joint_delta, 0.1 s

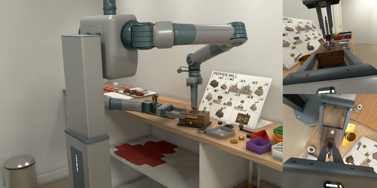R joints 91 29 -117 114 79 -65 -27, 509 -121 120, 0 0 -100, 91 41 0, 20. L joints 7 23 -46 97 109 -21 90, 492 -78 58, 40 -91 -8, -92 -40 0, 100. Torso joints 880. Base. Camera -842 -1400 607, 59 78 -22, 79 -61 -3

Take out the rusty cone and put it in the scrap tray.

R514504506509515492498487 L501500498500497506504490 B500500500
